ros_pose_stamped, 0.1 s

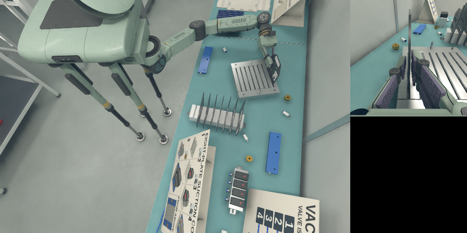R 849 52 87, 15 -95 -26, -99 -16 1, 10. Base. Camera 501 -627 947, -15 37 -91, 99 8 -13
pose: {position: {x: 0.8490, y: 0.0519, z: 0.0869}, orientation: {x: 0.607, y: -0.511, z: 0.462, w: 0.397}}
gripper: {position: 0.0100}
base: {forward: 0.0000, left: 0.0000, turn_left: 0.000}

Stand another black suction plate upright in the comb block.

pose: {position: {x: 0.8480, y: 0.0539, z: 0.0996}, orientation: {x: 0.606, y: -0.510, z: 0.462, w: 0.398}}
base: {forward: -0.0001, left: -0.0001, turn_left: 0.000}
